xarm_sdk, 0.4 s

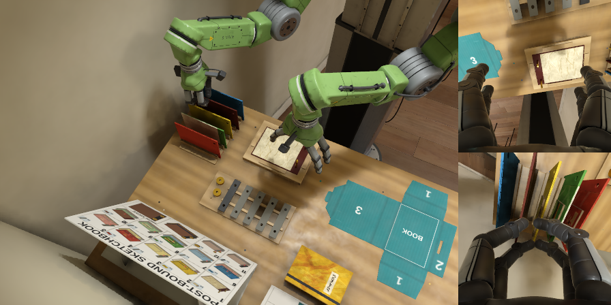R 419 -287 153, 0 0 -100, 87 49 0, 6, tips 18 -15 144, 18 6 143, -18 7 143, -18 -7 143. L 386 50 175, 0 0 -100, 0 -100 0, 126, tips 18 74 147, 18 -74 147, -18 -74 147, -18 74 147. Base. Camera 779 252 1014, -28 -36 -89, -66 75 -9
right.set_servo_cartesian([419.4, -287.4, 152.6, -179.8, -0.1, 119.4])
right.set_gripper_position(38)
right.move_thumb(18.4, -15.3, 144.2)
right.move_index(18.4, 6.3, 142.5)
right.move_middle(-18.4, 7.3, 143.0)
right.move_ring(-18.4, -7.3, 143.0)
left.set_servo_cartesian([385.7, 50.0, 175.0, -180.0, 0.1, 0.0])
left.set_gripper_position(850)
left.move_thumb(18.4, 74.0, 146.6)
left.move_index(18.4, -74.1, 146.5)
left.move_middle(-18.4, -74.1, 146.5)
left.move_ring(-18.4, 74.1, 146.5)
base.move(0.0, 0.0, 0.0)

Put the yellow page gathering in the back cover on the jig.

right.set_servo_cartesian([428.5, -295.2, 147.7, -179.9, -0.3, 105.3])
right.set_gripper_position(123)
right.move_thumb(18.4, -17.3, 146.2)
right.move_index(18.4, 17.3, 146.5)
right.move_middle(-18.4, 17.3, 146.0)
right.move_ring(-18.4, -17.3, 146.0)
left.set_servo_cartesian([385.8, 50.1, 174.9, -180.0, 0.1, 0.0])
base.move(0.1, -0.1, 0.0)
